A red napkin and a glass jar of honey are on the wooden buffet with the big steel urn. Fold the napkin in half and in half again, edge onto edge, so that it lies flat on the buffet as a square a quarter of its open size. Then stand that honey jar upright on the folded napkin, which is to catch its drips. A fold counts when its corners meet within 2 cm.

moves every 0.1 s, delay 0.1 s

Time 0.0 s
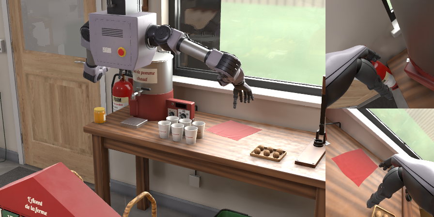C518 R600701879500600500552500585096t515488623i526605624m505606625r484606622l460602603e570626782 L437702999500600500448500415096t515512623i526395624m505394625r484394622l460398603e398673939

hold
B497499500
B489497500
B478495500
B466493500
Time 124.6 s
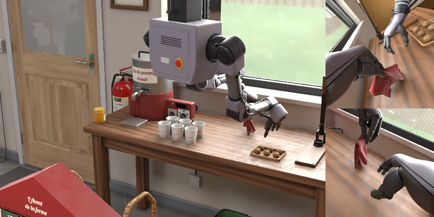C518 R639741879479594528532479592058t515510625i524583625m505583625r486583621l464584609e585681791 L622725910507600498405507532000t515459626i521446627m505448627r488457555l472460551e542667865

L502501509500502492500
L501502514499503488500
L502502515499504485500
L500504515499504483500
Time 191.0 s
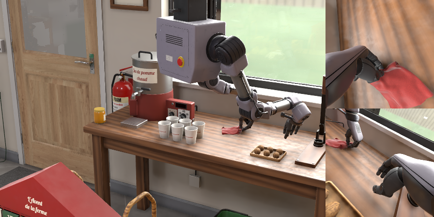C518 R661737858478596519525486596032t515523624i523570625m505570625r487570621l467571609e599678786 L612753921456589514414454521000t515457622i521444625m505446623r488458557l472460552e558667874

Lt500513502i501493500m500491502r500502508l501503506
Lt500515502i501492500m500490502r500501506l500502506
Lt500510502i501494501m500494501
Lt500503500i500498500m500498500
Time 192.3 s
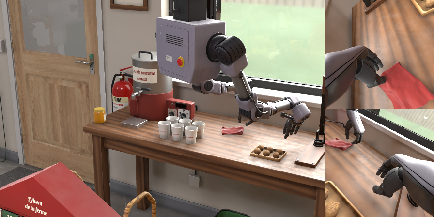C518 R661737857478596519525486596032t515523624i523570625m505570625r487570621l467571609e599678785 L613739922477597505405476522029t515475624i522431625m505432625r489459566l473463560e545676873

L478477521492500486500t500502500m500498500
L479482519493500489500
L486488513495500493500
hold
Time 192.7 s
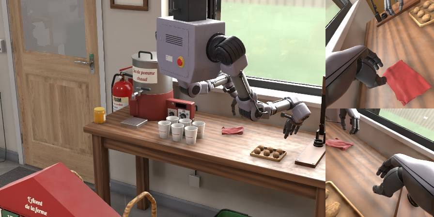C518 R661737858478596520525486596032t515523624i523570625m505570625r487570621l467571609e599678785 L607732929492600497403493524032t515476624i523430625m505430625r489459566l473463560e531678881

L499499502499500499500
hold
hold
L491506502503500501500
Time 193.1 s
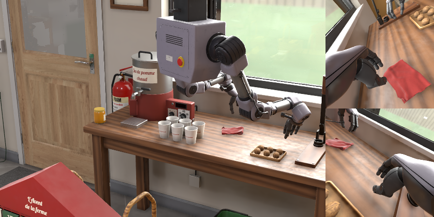C518 R661737858478596519525486596032t515523624i523570625m505570625r487570621l467571609e599678785 L606731929493600496403495524032t515477624i523430625m505430625r489459566l473463560e531678882

L482514504506500502500
L473522506509501503500
L469525508511501504500
L471526508512501504500
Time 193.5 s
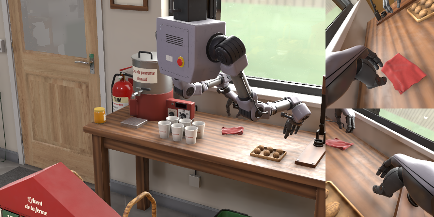C518 R661737858478596519525486596032t515523624i523570625m505570625r487570621l467571609e599678785 L598738932490599505403489524032t515477624i523430625m505430625r489459566l473463560e524682879

L475525507510501503500
L484523504506501502500
L492521502
L498517500
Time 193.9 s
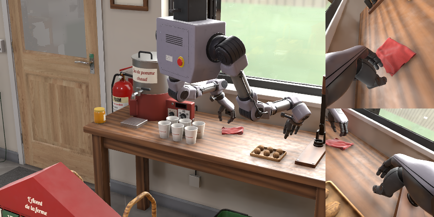C518 R661738858478596519525486596032t515523624i523570625m505570625r487570621l467571609e599678785 L589748935487598517404483523032t515477624i523430625m505430625r489459566l473463560e519683877

L498512500
L496507502
L493504503
L492501504
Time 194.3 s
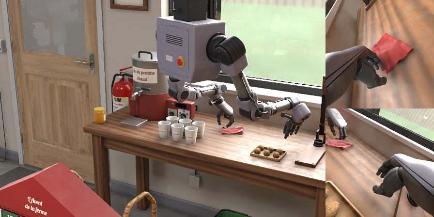C518 R661737858478596519525486596032t515523624i523570625m505570625r487570621l467571609e599678785 L587752935487598517404483523032t515477624i523430625m505430625r489459566l473463560e519683877

L492501504
L493500505
L494501505
L495502504
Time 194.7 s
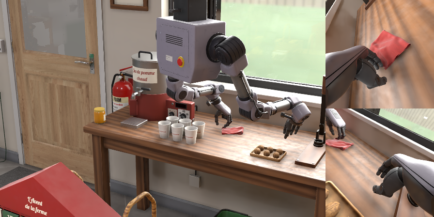C518 R661737858478596519525486596032t515523624i523570625m505570625r487570621l467571609e599678785 L584752937487598517404483523032t515477624i523430625m505430625r489459566l473463560e517683878

L496503502
L497503502
L499503501
hold
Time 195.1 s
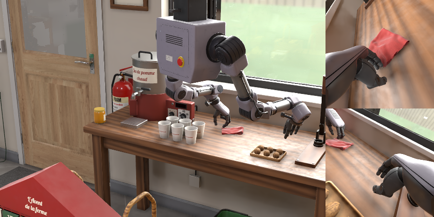C518 R661737858478596519525486596032t515523624i523570625m505570625r487570621l467571609e599678785 L583754938487598517404483523032t515477624i523430625m505430625r489459566l473463560e516683879

L499501500i500499501
L499496500i500498501
L500490500
L504483500499500500500
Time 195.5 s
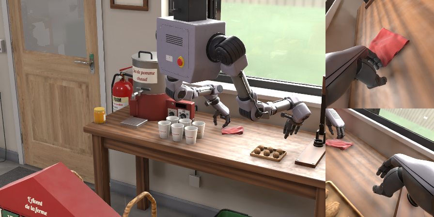C518 R661738858478596519525486596032t515523624i523570625m505570625r487570621l467571609e599678786 L583752938487598517404483523032t515477624i523430626m505430625r489459566l473463560e516683879

L509478499496500499500
L521479498491499497500
L531484498487498495500
L532489498487498495500
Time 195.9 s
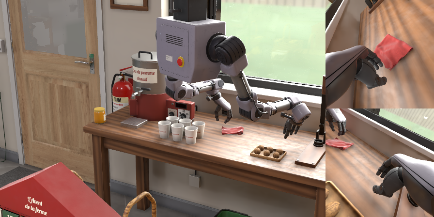C518 R661738858478596519525486596032t515523624i523570625m505570625r487570621l467571609e599678785 L591744937490599506403489524032t515477624i523429626m505430625r489459566l473463560e520681883

L524492498489499496500
L512496498
L504499500498500499500
L500500500
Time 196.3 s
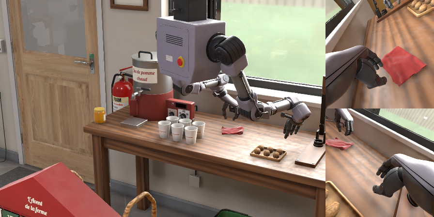C518 R661737858478596519525486596032t515523624i523570625m505570625r487570621l467571609e599678785 L597742936494600496403495523032t515477624i523429626m505430625r489459566l473463560e526677886

hold
L501500499
L512503494501500496500
L524505489501500492500
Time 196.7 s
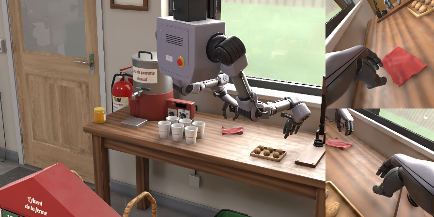C518 R661737858478596519525486596032t515523624i523570625m505570625r487570621l467571609e599678786 L598742936494600496403495523032t515477624i523429626m505430625r489459566l473463560e527678886

L535507484502500488500
L539509482503500486500
L534512485502499489500
L524514490501499494500
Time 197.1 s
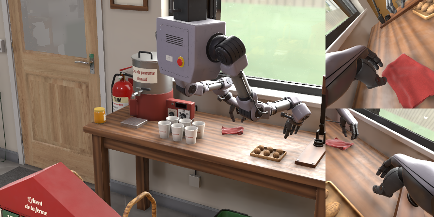C518 R661737857478596519525486596032t515523624i523570625m505570625r487570621l467571609e599678786 L614746929512599499403512523032t515477624i523429626m505430625r489459566l473463560e533678881

L513513496
L506511498501500499500
L502508499
L503506499
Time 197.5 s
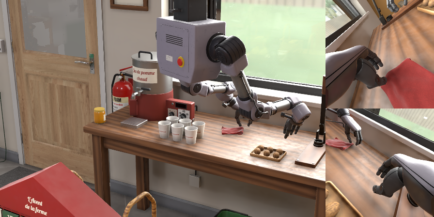C518 R661737858478596519525486596032t515523624i523570625m505570625r487570621l467571609e599678785 L618751927514599500404514523032t515477624i523429626m505430625r489459566l473463560e537676882

L504505499
L505504499
L504503499
L504502500
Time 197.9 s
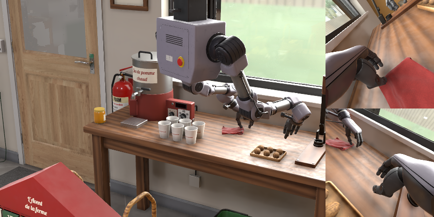C518 R661737858478596519525486596032t515523624i523570625m505570625r487570621l467571609e599678785 L619752927514599500404514523032t515477624i523429626m505430625r489459566l473463560e540674882

L504502499
L504503499
L503503499
L502503500
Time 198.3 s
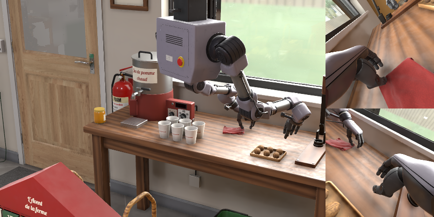C518 R661737858478596519525486596032t515523624i523570625m505570625r487570621l467571609e599678785 L621754927514599500404514523032t515477624i523429626m505430625r489459566l473463560e542673883

hold
hold
L499496499
L499489499
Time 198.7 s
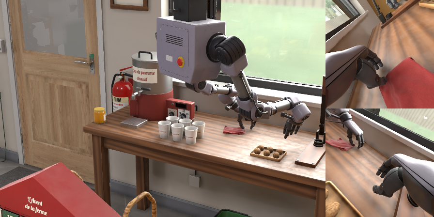C518 R661737858478596519525486596032t515523624i523570625m505570625r487570621l467571609e599678786 L621754927514599500404514523032t515477624i523429626m505430625r489459566l473463560e542673883

L498481500
L495477503500500501500
L483478509499500505500
L471483515498500509500
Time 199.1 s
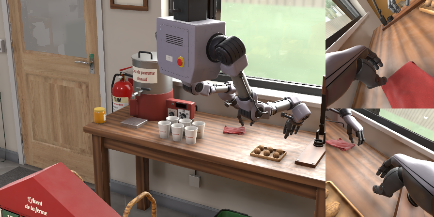C518 R661737858478596519525486596032t515523624i523570625m505570625r487570621l467571609e599678785 L620746927513599500404513523032t515477624i523429626m505430625r489459566l473463560e536677881

L464487518497500511500
L465490517497501511500
L472493513498501509500
L480495509498500507500
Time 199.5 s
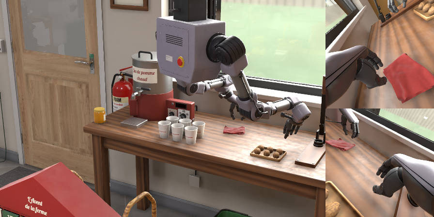C518 R661737858478596520525486596032t515523624i523570625m505570625r487570621l467571609e599678785 L605741934499600497403499524032t515477624i523429626m505430625r489459566l473463560e530677886

L489497505499500504500
hold
hold
hold
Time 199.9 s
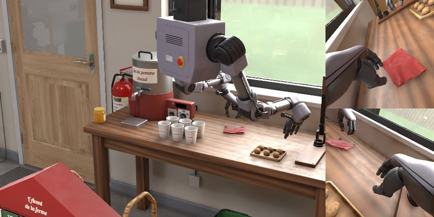C518 R661737858478596519525486596032t515523624i523570625m505570625r487570621l467571609e599678785 L601740936494600496403495524032t515477624i523429626m505430625r489459566l473463560e529676887

hold
hold
L499501499499496500500
L497502498498491500500
L495503496496487501500
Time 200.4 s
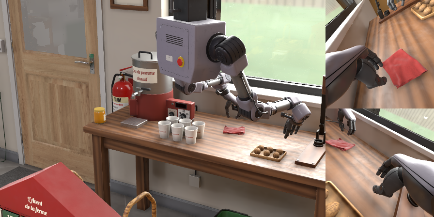C518 R661737858478596519525486596032t515523624i523570625m505570625r487570621l467571609e599678786 L601740936494600494402495518032t515477624i523429626m505430625r489459566l473463560e528677886

L494504496496484501500
L494504496496482501500
L494505495495482501500
L494504495495482501500
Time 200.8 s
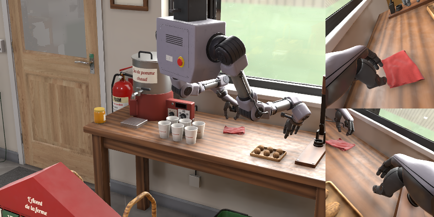C518 R661737858478596519525486596032t515523624i523570625m505570625r487570621l467571609e599678785 L598741934494599487400494494032t515477624i523429626m505430625r489459566l473463560e523680882

L494504496496482501500
L493504495496481501500
L493504495495481501500
L494504496495482501500
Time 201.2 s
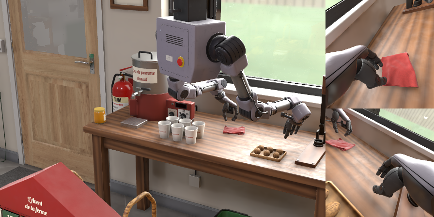C518 R661737858478596519525486596032t515523624i523570625m505570625r487570621l467571609e599678785 L596743931498598479405491469032t515477624i523429626m505430625r489459566l473463560e518683877

L494505496496482501500
L494504496496482501500
L494505496496482501500
L496507497496483501500
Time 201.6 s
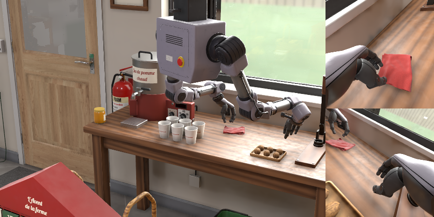C518 R661737858478596519525486596032t515523624i523570625m505570625r487570621l467571609e599678785 L593745930503596473417487446032t515477624i523429626m505430625r489459566l473463560e515685873

L496510497496483501500
L497510498496486501500
L498509499497490501500
L500509501499495500500
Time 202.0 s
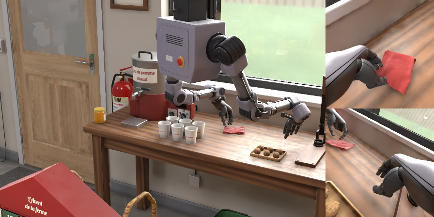C518 R661737858478596519525486596032t515523624i523570625m505570625r487570621l467571609e599678785 L592748929507595469430483431032t515477624i523429626m505430625r489459566l473463560e515686870

L499510502500498500500
L496508503
L494504505
L494501506502501501500
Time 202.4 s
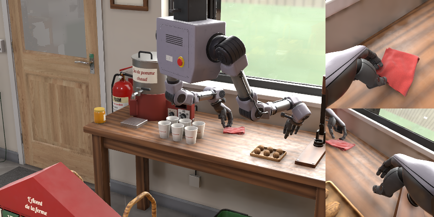C518 R661737858478596519525486596032t515523624i523570625m505570625r487570621l467571609e599678785 L591751930508595469431483430032t515477624i523429626m505430625r489459566l473463560e515686871

L495501506503501503500
L496501504505501505500
L497502503506501506500
L498503501506502507500
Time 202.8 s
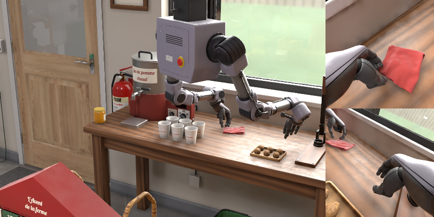C518 R661737858478596519525486596032t515523624i523570625m505570625r487570621l467571609e599678785 L589752932502597474431483430032t515477624i523429626m505430625r489459566l473463560e516686870

L498504501506502507500
L499504501506502506500
L500505500506501505500
L501503499
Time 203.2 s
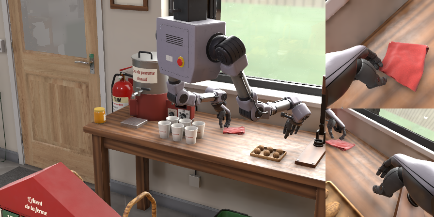C518 R661737858478596519525486596032t515523624i523570625m505570625r487570621l467571609e599678785 L588754933493598483431483430032t515477624i523430625m505430625r489459566l473463560e519686868

L500503499501500502500i500499500
hold
hold
hold
Li500497500
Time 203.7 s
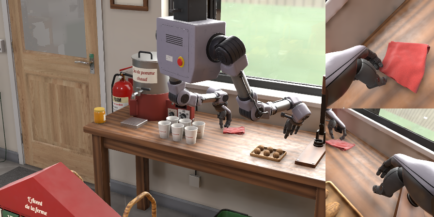C518 R661737858478596519525486596032t515523624i523570625m505570625r487570621l467571609e599678786 L588754933492598484431483430032t515477624i522431625m505430625r489459566l473463560e520686867

hold
Li500497501
Li500497501
Li500496501
hold
Li500496501
hold
Li500496501
L499501499i500495501
L499497499
L499492499
L499485501
L499480505501500500500i500502500
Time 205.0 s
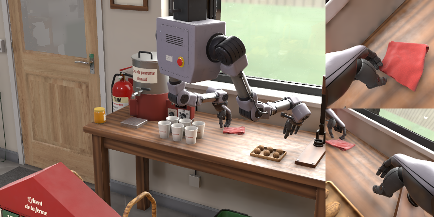C518 R661737858478596519525486596032t515523624i523570625m505570625r487570621l467571609e599678786 L588751933492598484431483430034t515477624i523426626m505430625r489459566l473463560e519686867

L497482513503500497500i500503499
L496487519505500494500
L494492521506500494500
L496495517505500495500i500501500
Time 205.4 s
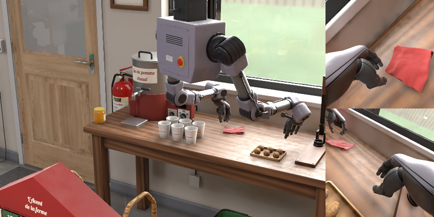C518 R661737858478596520525486596032t515523624i523570625m505570625r487570621l467571609e599678785 L587745939497599489430490429033t515477624i523429625m505430625r489459566l473463560e514686870

L498497509
hold
L500500500
hold
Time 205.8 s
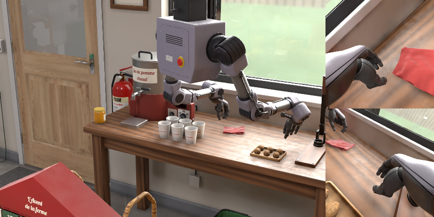C518 R661737858478596519525486596032t515523624i523570625m505570625r487570621l467571609e599678785 L586744942500600492430494429032t515477624i523430625m505430625r489459566l473463560e513686871

L501500499501501500500
L506500495501504499500
L511501488502507498500
L517500482503511498500
